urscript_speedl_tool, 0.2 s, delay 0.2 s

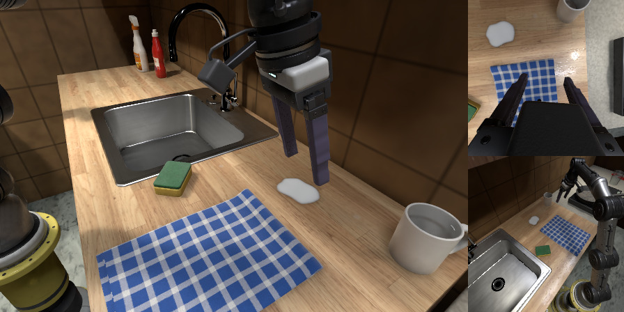R 94 196 283, 28 96 4, 33 -5 -94, 62. Camera 1320, 0 56 83, 100 0 0

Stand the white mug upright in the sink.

speedl(in_tool([0.145, 0.006, 0.121, -0.13, 0.46, 0.31]), a=5)
rq_move(86)
